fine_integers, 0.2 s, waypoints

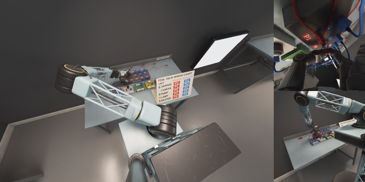R 692 -33 942, 9 -69 -71, 83 -34 44, 6, tips 0 9 164, 30 125 156, 0 38 181, -30 126 156. Camera 4 176 1790, 49 -21 -85, -40 -92 0
69189,-3333,94165,20891,11704,-3592,596,0,887,16353,3034,12538,15636,0,3813,18107,-3034,12581,15565

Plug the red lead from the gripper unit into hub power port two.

69256,-3321,93818,20930,11754,-3631,0,0,1285,16026,3034,12693,15475,0,2769,17924,-3034,12650,15488
